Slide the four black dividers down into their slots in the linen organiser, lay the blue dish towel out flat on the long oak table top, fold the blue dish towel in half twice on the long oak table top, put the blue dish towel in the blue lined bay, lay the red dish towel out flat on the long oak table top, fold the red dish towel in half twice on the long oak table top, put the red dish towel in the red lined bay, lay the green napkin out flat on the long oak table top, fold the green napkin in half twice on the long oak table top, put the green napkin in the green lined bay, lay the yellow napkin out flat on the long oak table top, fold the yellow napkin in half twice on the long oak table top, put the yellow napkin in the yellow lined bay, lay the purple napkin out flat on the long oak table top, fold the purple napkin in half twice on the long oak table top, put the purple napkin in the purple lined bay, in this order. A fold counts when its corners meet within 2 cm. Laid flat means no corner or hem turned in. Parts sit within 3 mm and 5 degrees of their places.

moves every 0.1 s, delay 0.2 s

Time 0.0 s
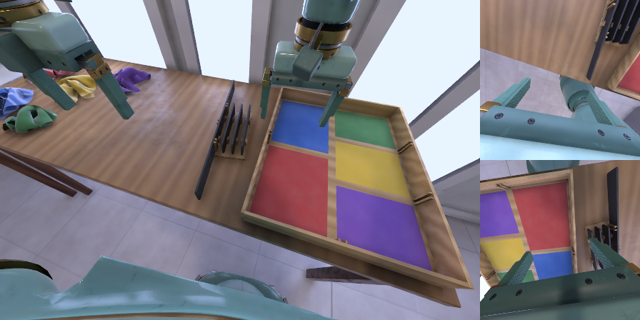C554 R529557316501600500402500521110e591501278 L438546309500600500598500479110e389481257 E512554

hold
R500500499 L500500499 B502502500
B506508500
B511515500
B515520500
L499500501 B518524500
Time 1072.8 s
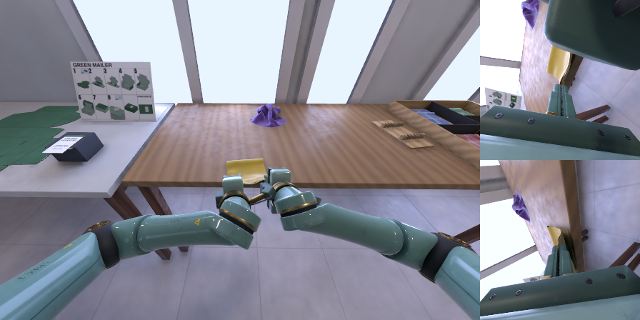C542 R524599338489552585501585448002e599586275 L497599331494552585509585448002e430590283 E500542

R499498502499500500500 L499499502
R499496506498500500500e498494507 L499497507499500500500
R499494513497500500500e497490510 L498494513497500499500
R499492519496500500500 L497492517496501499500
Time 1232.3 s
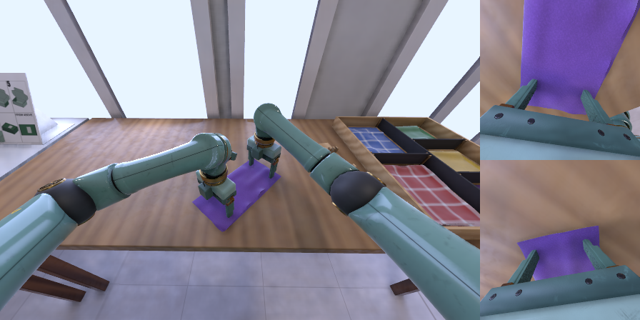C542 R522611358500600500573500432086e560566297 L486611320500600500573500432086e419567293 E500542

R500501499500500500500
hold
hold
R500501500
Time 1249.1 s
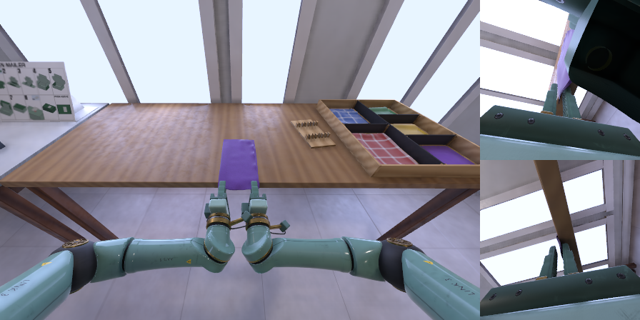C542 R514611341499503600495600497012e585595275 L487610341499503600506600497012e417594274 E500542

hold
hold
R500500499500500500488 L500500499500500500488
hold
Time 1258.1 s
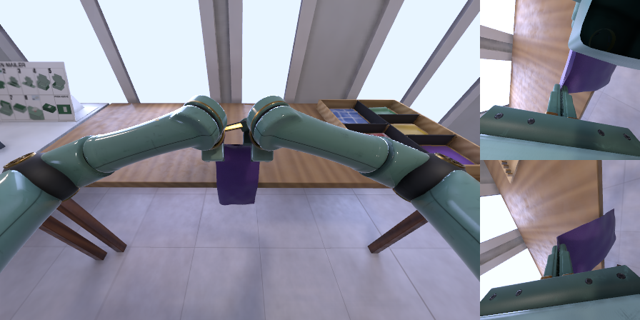C542 R514576350496572569497569428002e584555297 L487575350503573569504568427002e417554296 E500542

R500504526503500500500 L500504526503500500500
R500502527503500500500 L500502526503500500500
R499502527503500500500 L499502525503500500500
R499502527503500500500 L500502525503500500500
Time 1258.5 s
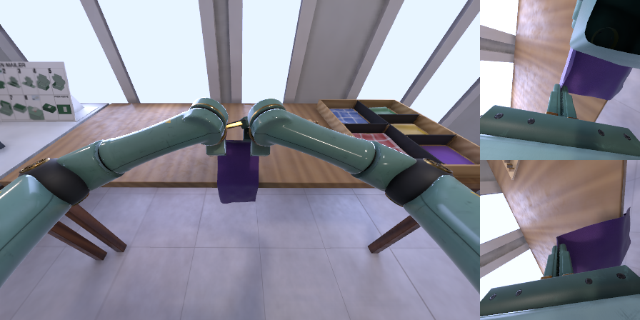C542 R514579362496570571497571429002e582557297 L487579361503571571504571429002e420557297 E500542

R499502527503500500500 L501501526503500499500
R500501526504500501500 L501501527504500499500
R500500526504500501500 L500500527504500500500
R500499526504500500500 L501500526504500500500
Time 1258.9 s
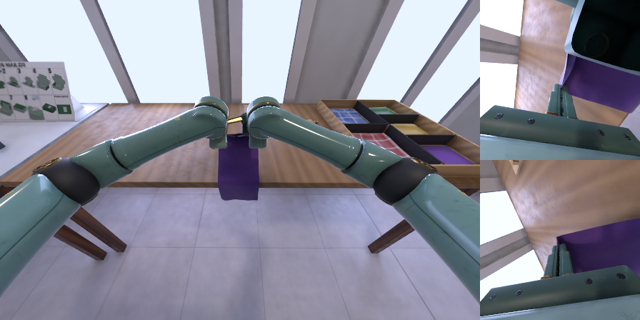C542 R514581374496568573497573432002e578558298 L487580373503568573504573432002e424557297 E500542

R499499525504500500500 L501499525504500500500
R499498519504500501500 L500498519503500500500
R500497511 L500497511502500499500
R500497505 L500497505
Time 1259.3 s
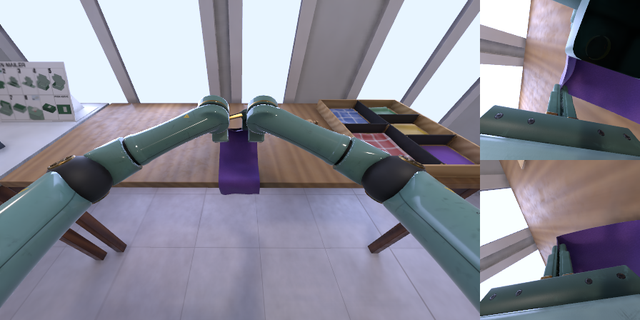C542 R514582385496564576497576436002e573557299 L487581384502564576504576436002e429557299 E500542

L500498501501500500500
hold
L500499499
hold
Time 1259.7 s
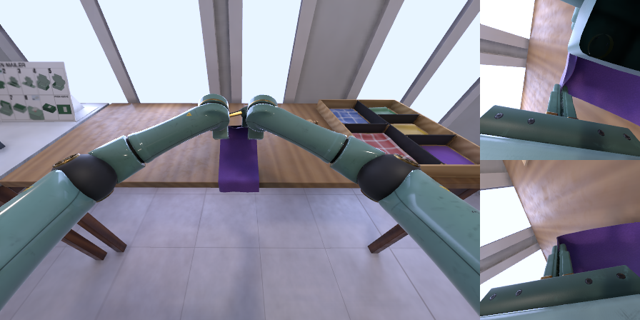C542 R514582388495563578496578437002e571557299 L487581388503563578505577437002e430556299 E500542

hold
hold
R500498499
hold
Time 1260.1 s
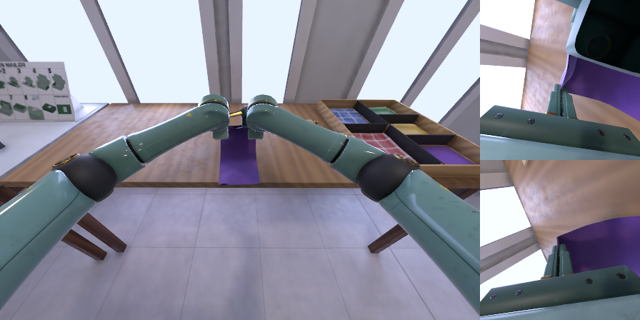C542 R514582388495563578496578437002e571557299 L487581388503563578505578437002e430556299 E500542

hold
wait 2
R500499502 L500499502
R499499505501500500500 L500500505501500500500
R499499509 L500500509
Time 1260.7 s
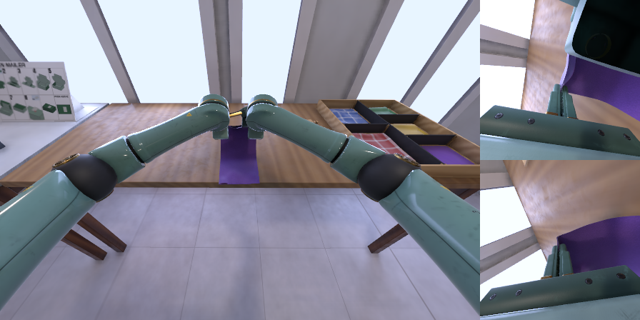C542 R514581388495563578496578437002e571557299 L487581388503563578505577437002e430556299 E500542

R500500511501501499500 L500499511501500500500
R500499509 L500499510
R500499506501500500500 L499499507501500500500
R500499503
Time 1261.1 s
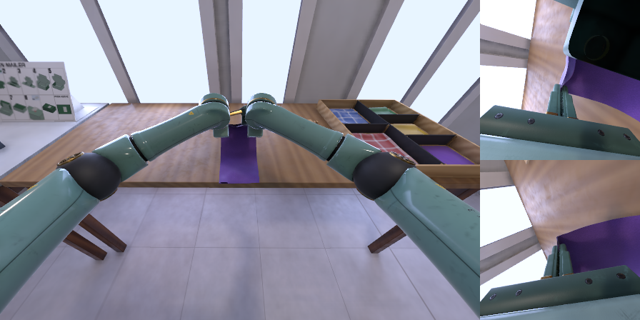C542 R513582392496562578496578438002e568556300 L487581392502562578505578438002e433556299 E500542

hold
R500499499501500500500
hold
hold
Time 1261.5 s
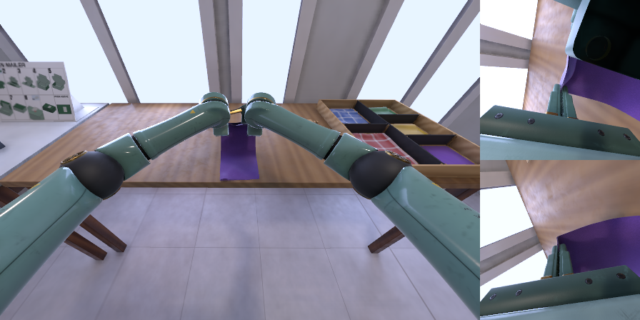C542 R513582394496561579496579438002e567555300 L487581394502562579505578438002e434555300 E500542

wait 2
R500500496499500500500 L500501497
R500502493498500500500 L500503493499500500500
R500505487497500500500 L500506488497500500500
R500508482496500500500 L500508484496500500500
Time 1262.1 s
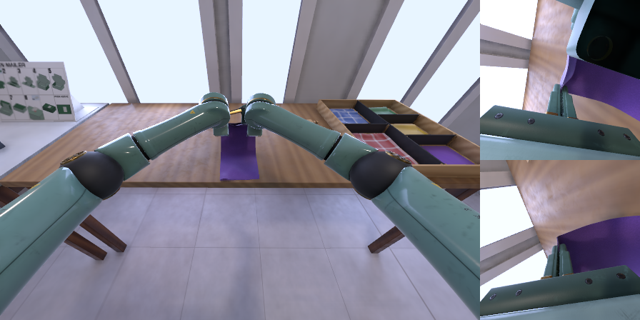C542 R513582393496561579496579438002e567555300 L487581393502562579505578438002e434556300 E500542

R501510481495500500500 L500509481495500500500
R501511481495500500500 L500510480495501500500
R500512480496499500500 L500511480496500500500
R501512480497499500500e511505497 L500511481496500500500
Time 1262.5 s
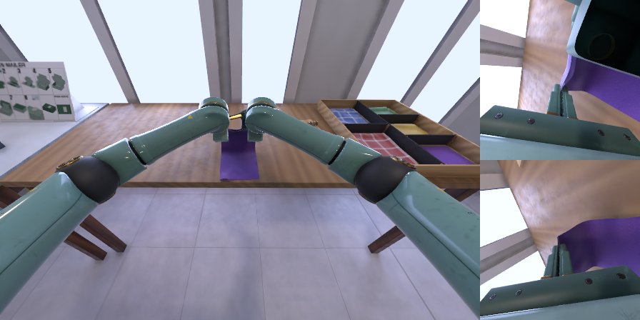C542 R514585387496566575496575434002e571558299 L487585387503566575505575434002e431558299 E500542

R501511481497500500500 L501511482497500500500
R501510483496500500500 L501511483497500500500
R500508487 L500509487
R501504492 L500505491498500500500
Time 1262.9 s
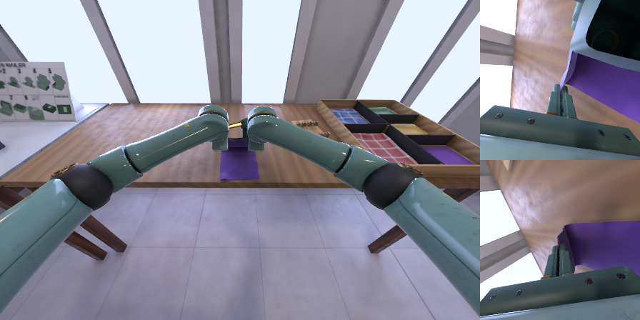C542 R514591379495569572497572431002e575561298 L487590379503570571504571430002e427562297 E500542

R500502495499500500500 L500502495
hold
hold
hold
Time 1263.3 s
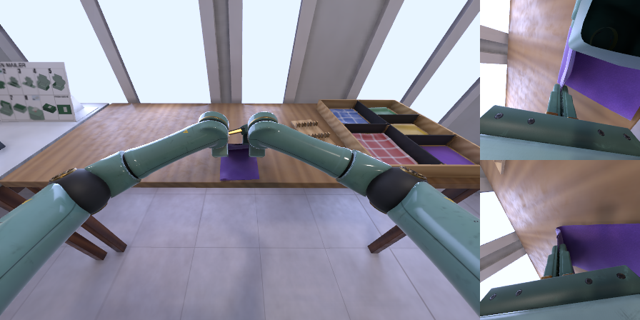C542 R514593375495571570497570429002e577563297 L487593375503572570504569428002e425563296 E500542

hold
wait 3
R500500498 L500500497
R500501495501500500500 L500501495501500500500
R500504491502500500500 L500503491502500500500
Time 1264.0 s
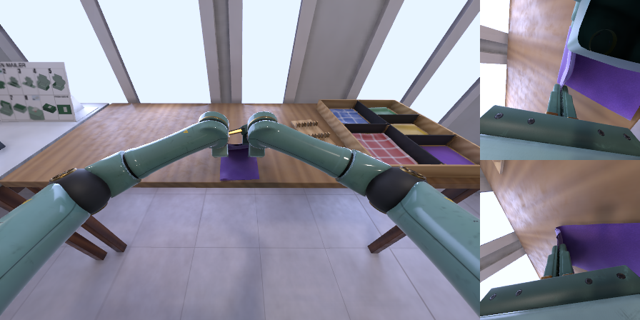C542 R514593375495571570497570428002e577563297 L487593375503572570504569428002e426563296 E500542

R501505487502500500500 L500505488502500500500
R501505486502500500500 L500507486502499500500
R500506486503500500500 L500507485502499500500
R500508486503500500500 L500507485503499500500e493506497
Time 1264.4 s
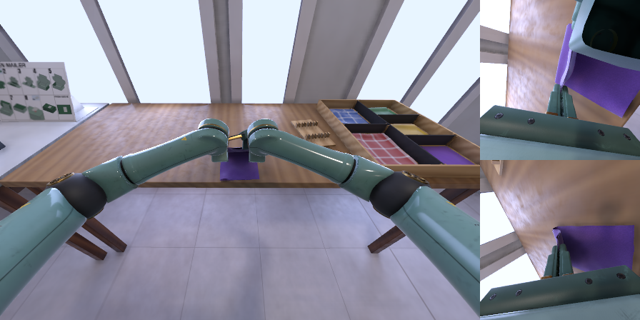C542 R514595370495570572497572430002e579565296 L487595370503570571505571430002e423565295 E500542

R500507486503499500500 L500508485503499500500
R501507486505499500500 L501507486505499500500
R501506487508500500500 L501506487508499501500
R501506488510500500500 L500506487510499501500
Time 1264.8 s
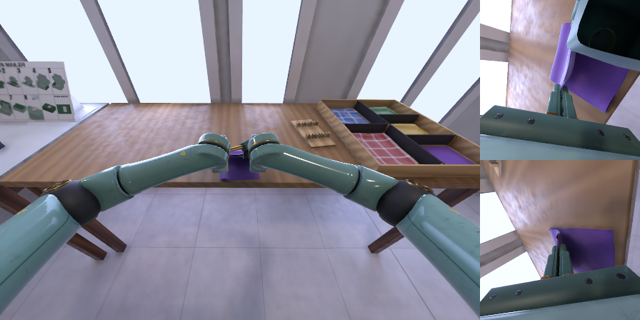C542 R514598364494566575497575434002e582568293 L487598364502566575506574434002e420568293 E500542

R501505489511500500500 L500506488511499500500
R500506490511500500500 L500506488511499500500
R500506491511500500500 L501505489511499501500
R500505492511500500500e504509493 L501504491511499501500
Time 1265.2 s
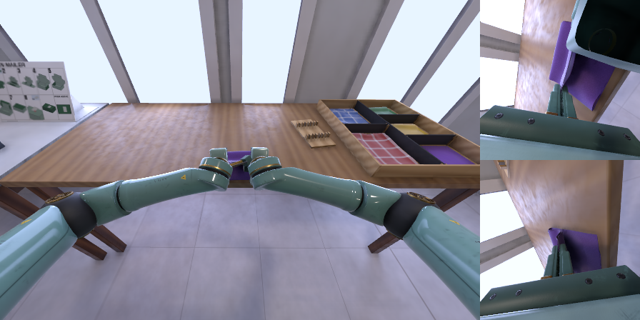C542 R515601359494554584497584446002e586574290 L487601359501555584506584445002e418574290 E500542

R500505492511500501500e503508494 L501504492511499500500
R500504493511500501500 L500504493511499500500
R500504494510500500500 L500504494510499500500
R500503496507500500500 L501503495507499500500
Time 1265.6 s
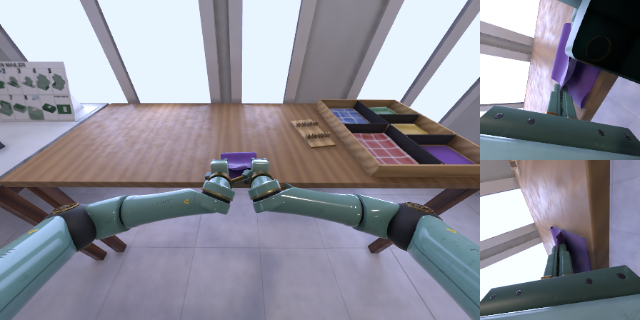C542 R515604356494540592496592460002e587578287 L488603355499540592506591460002e418579287 E500542

R500502497505500500500 L500501496505499500500
hold
hold
hold
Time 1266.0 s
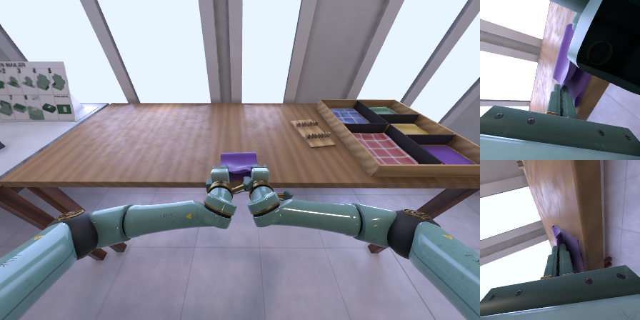C542 R514605354494530595497595469002e588582284 L488604353498531595507595469002e418583285 E500542

hold
R500500499 L500500499
R501501499499500500500 L500501498499500500500
R501503497498500500500 L500503497498500500500
R501503497497500500500 L500504497497500500500
R501504496497500500500 L500504497497500500500
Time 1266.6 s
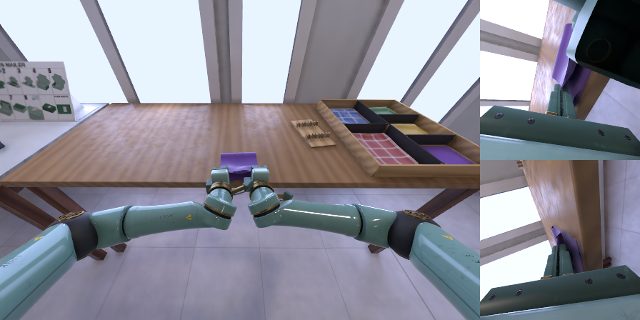C542 R515605354494531595497595468002e588582284 L488605353498532595507595468002e418583284 E500542

R500504496497500500500 L501504496497500500500
R500503497497500500500 L501503497498500500500
R500501498 L500502498498500500500
Le499496502
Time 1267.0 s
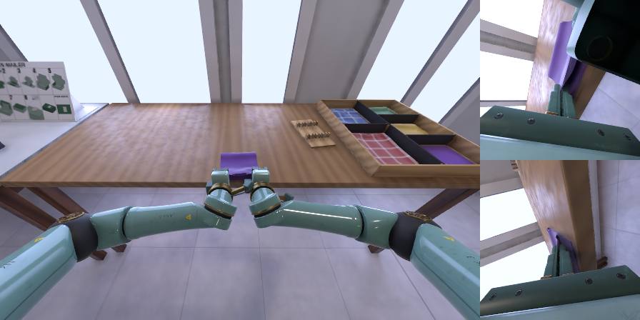C542 R515607353494536593496593464002e588582284 L488607351498536593507593464002e418584284 E500542

hold
hold
hold
R500500500500500500515 L500499500500500500515
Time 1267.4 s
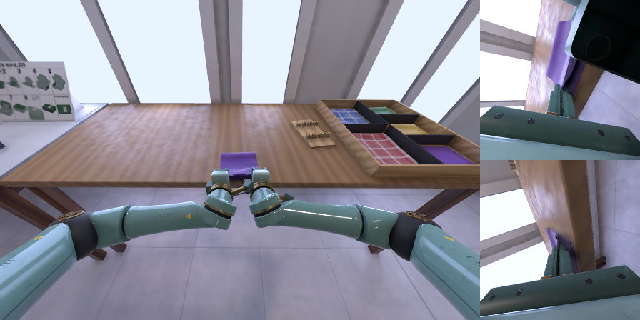C542 R515608353494537593496593463002e588582284 L488607351498538593507592463002e418583284 E500542

R500499499500500500514 L500499500500500500514
R500501498
L500502499
hold
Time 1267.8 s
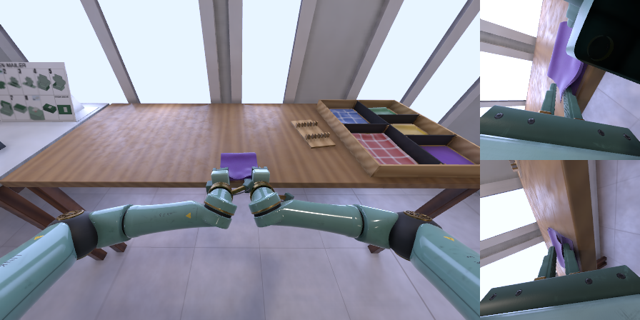C542 R515607353494536593497593464016e588582284 L488607352498537593507593463015e418583285 E500542

R500501499 L500501499
R500499499 L500500499
R500498499 L500499499
L500498499
R500497499 L500498499
L500498499
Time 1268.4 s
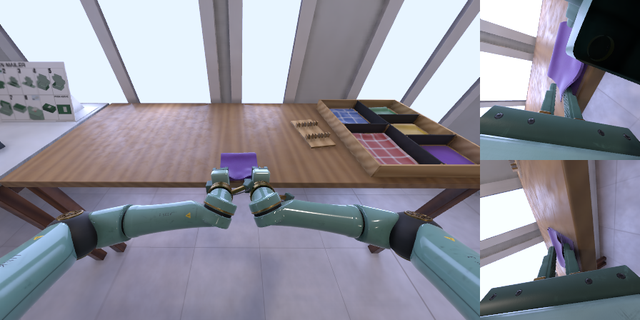C542 R515607352494537593497593463016e589582284 L488606351498538593507593463016e418583285 E500542

L500498499
hold
hold
R500499498 L500499498
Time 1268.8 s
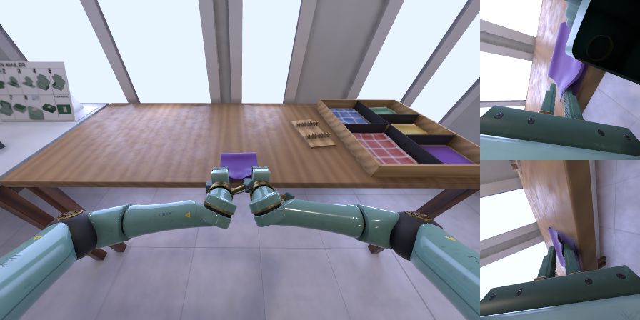C542 R515606352494537593497593463016e589582284 L488606351498538593507592462016e418583285 E500542

R500498495 L500499495
R500498491 L501499491
R500498489 L501498488
R501497488 L501496487
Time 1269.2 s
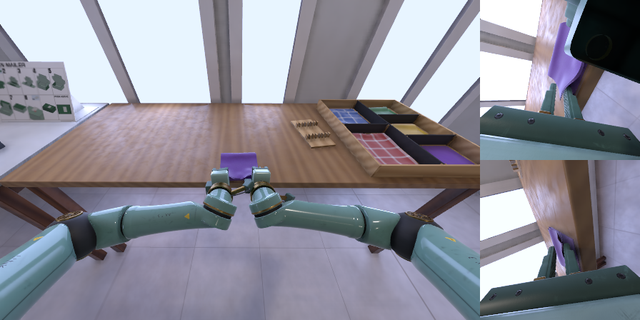C542 R515606351494537593496593463016e589582283 L488606350498538593507592462016e418583284 E500542

R501496487e503501498 L500496487
R501495487498500500500 L501495488498500500500
R501494488495500499500 L501494488496501500500
R501493489493500499500 L501492489494500500500
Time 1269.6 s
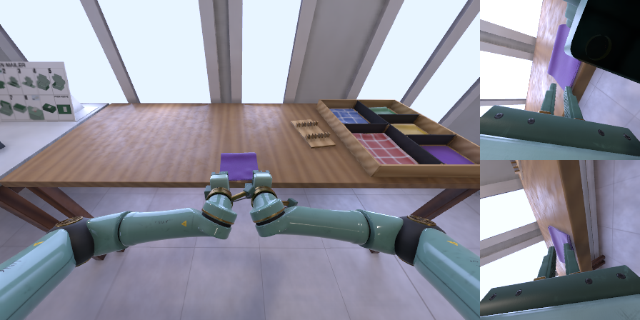C542 R515605346494537593496593462016e590584282 L488604344498538592507592462016e418585282 E500542

R500491490493500500500 L500491490493500500500
R500491491493500500500 L501491491493500500500
R500491491493500499500 L500491492493500500500
R500493493495500499500 L500493494495500500500e501498502
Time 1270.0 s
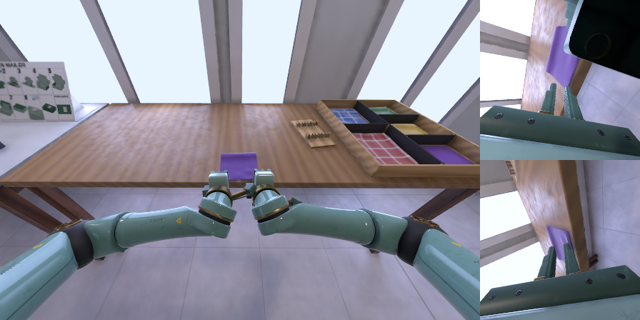C542 R516601341494546588497588453016e590584282 L488601340499547588507588454016e418587282 E500542

R500495496497500500500 L500496496497500500500
L500498498498500500500
hold
hold
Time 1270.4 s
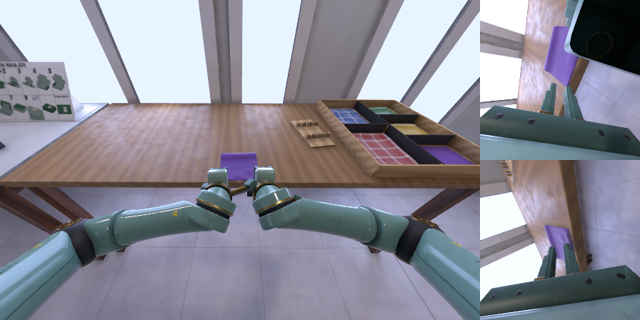C542 R516599339494552585498585447016e590584282 L488599338499553585507585447016e419586282 E500542

R500499502499500500500 L500499503
R500499505 L500499506499500500500
R499499511499500500500 L500500512498500500500
R499500517498500500500 L500500517498500499500
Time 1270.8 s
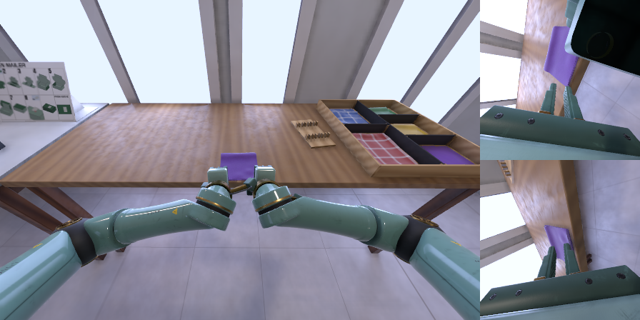C542 R516599340494553584498585447016e589583283 L488599338499553585507584447016e419586282 E500542

R500500519497499500500 L499499520498500499500
R500499520497499500500 L498498520497500500500
R500499520497500500500 L499499519497501500500
R499499520497500500500e496488509 L499500519497501500500
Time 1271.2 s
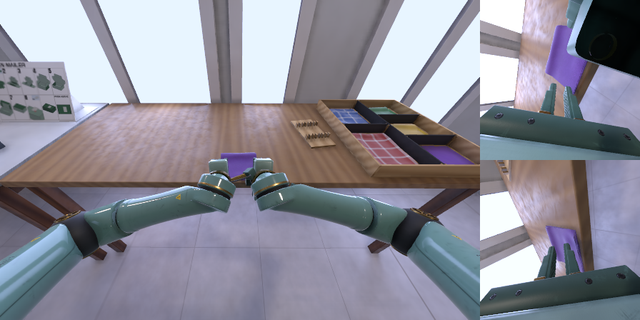C542 R515599347493556583498583444016e589581285 L488599346499556583507583444016e419583285 E500542

R499498519497500500500 L498499520497500500500
R500497517497500500500 L499498519497500500500
R500498513 L499498513
R499500508499499500500 L500498507
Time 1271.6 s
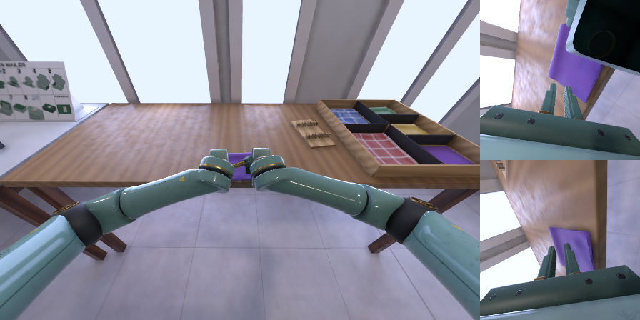C542 R515599356494560580498580440016e587576288 L488599355499560580507580440016e420579288 E500542

L500499503
R500499500500500500500
L500500499499500500500
hold
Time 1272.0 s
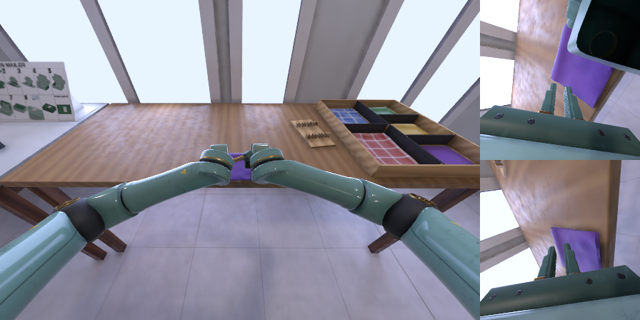C542 R515599359493561579499579439016e585574290 L488598358500561579507579439016e421577289 E500542

hold
L500499500
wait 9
R500500500501500500500 L500501499502500500500
R500502500503500500500 L500502499503500500500
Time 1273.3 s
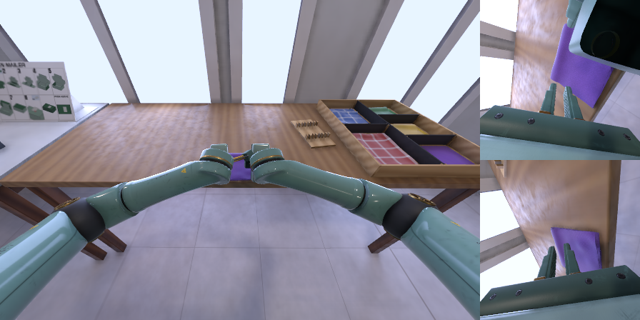C542 R515599359493561579498579439016e585574290 L488598358500562579507578438016e421577289 E500542

R500505500505500500500 L500504500505500500500
R500507500507501501500 L500506500507500500500e497503497
R500509500508501501500 L499508500508499500500e497504497
R500508500508500500500 L499508501508499500500
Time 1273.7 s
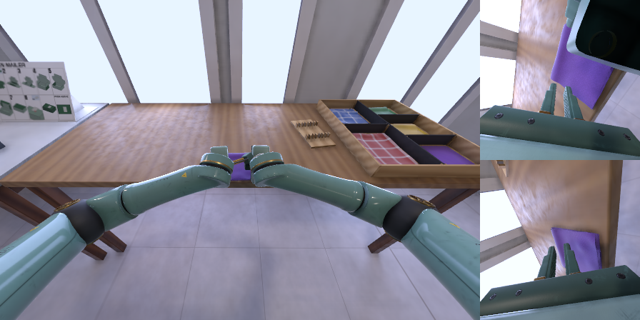C542 R515600359493558581498581442016e586576289 L488600358500558581507581442016e421578288 E500542

R500508500508500500500 L500508501508500500500
R500507500508500500500 L501508500508500501500
R500508500507500500500 L501507499507500500500
R500508500505500500500 L501507499505500500500
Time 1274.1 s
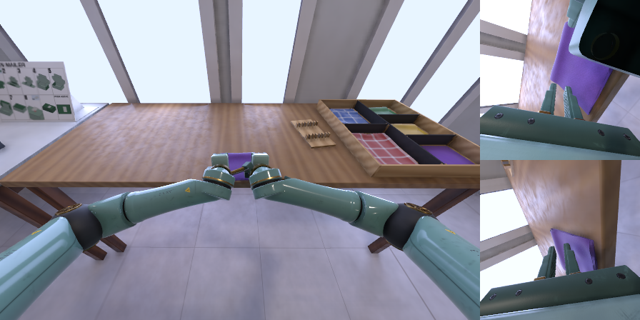C542 R515604360494548588497588452016e586579286 L488603359499548588507587452016e420580287 E500542

R500505500503500500500 L499506499503500500500
R500504499 L500504499
R500503499 L500502499
R500503500500500500500 L500502499500500500500
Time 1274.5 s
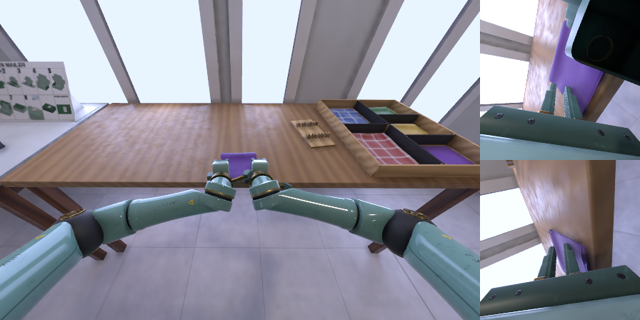C542 R515607360494541591497591459016e586582285 L488606359499541591507591459016e420583285 E500542

hold
hold
R500503499
R500503498 L500502498
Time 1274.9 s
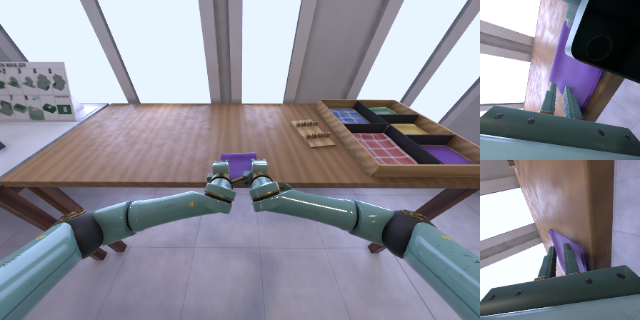C542 R515607360494539592497592460015e586582285 L488607359499540592507592460015e420583285 E500542

R500502496499501500500 L500502497
R500502494 L500502495
R500502493 L500502494
R500502493 L500502494499501500500
R500502493499501500500 L500501494
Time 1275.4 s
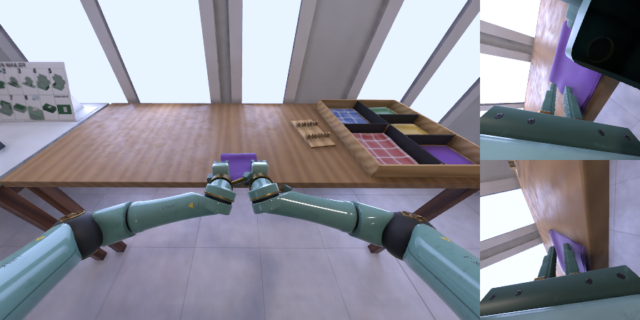C542 R515607359495539592497592461015e586583284 L488607358499540592507592461015e420584285 E500542

R500502494 L500501494
R500502494 L500502494499501500500
R500502493499501501500 L499502494
R499502493 L499501494
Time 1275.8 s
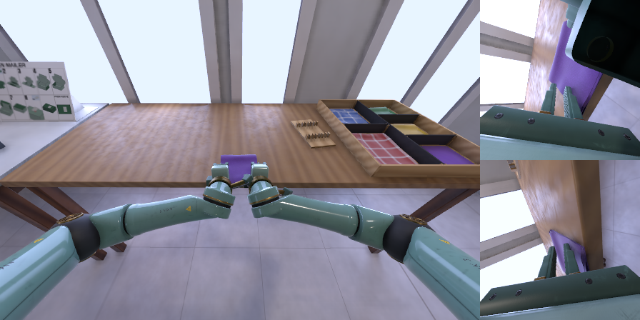C542 R515607356495539592497592461015e586584283 L488606355500540592506592460016e419584284 E500542

R499502494 L499501495
R500503494 L500501495499501500500
R500503493499501500500e500501499 L500501494
R500502493 L500501494
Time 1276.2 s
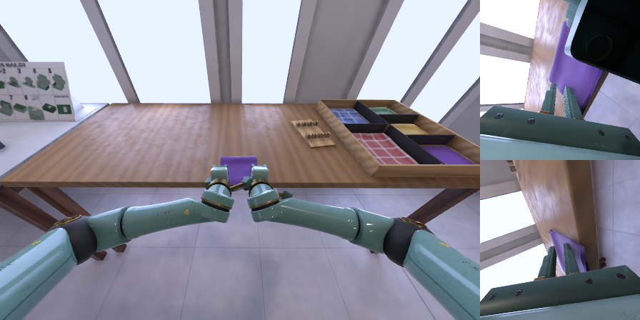C542 R515607354496539592496592461015e586586282 L488606353500540592506592460016e418585283 E500542

R500502493 L500501494
R500502494498501500500 L501501494
R500502494 L501501494499501500500
R500502495 L500501496
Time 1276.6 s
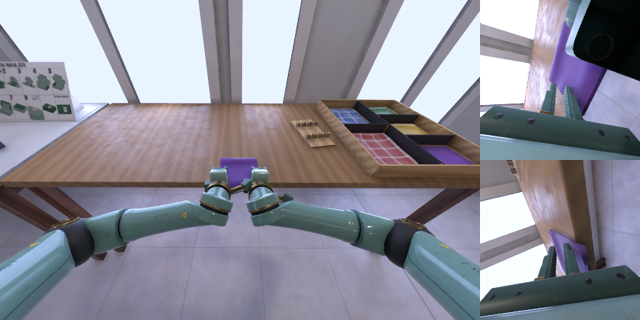C542 R515607351496539592495592461015e587586282 L488606351501540592505592460016e417586282 E500542

L500502497
hold
hold
hold
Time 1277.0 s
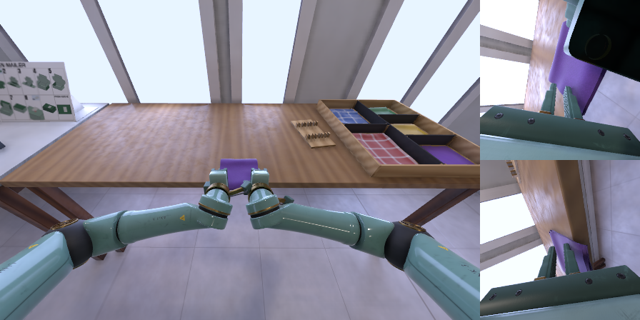C542 R515607350497540592495592460016e586587281 L488607349502540592505591460016e416586282 E500542

R500501498 L500500499
R500500498 L500499499
R500497498 L500496499
R500494498 L500493499
R500492499 L500492498e499495503
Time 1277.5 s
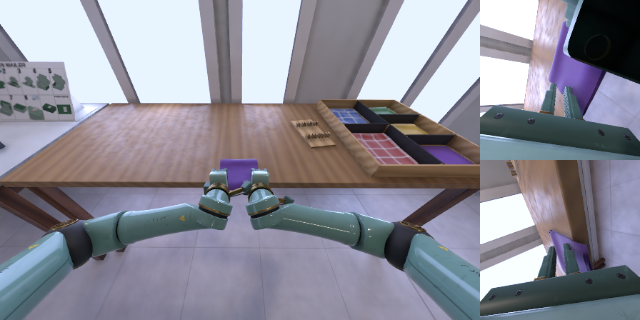C542 R515607349497540592495592460016e586587281 L488606349502540591505591460016e416586281 E500542

R500492499 L500492498
R500494499 L500494499
R500496499 L500497499
L500498499
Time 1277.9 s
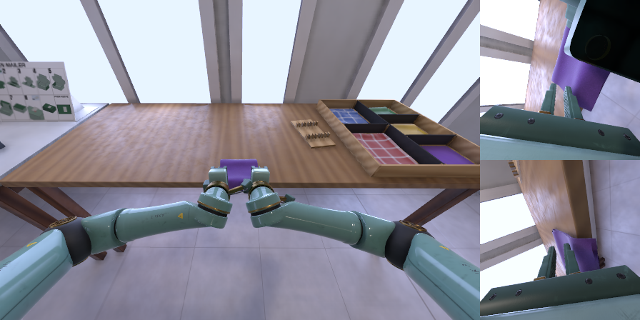C542 R515604349497541591495591459016e586587281 L488603348502541591505591459016e416585282 E500542

hold
hold
hold
hold
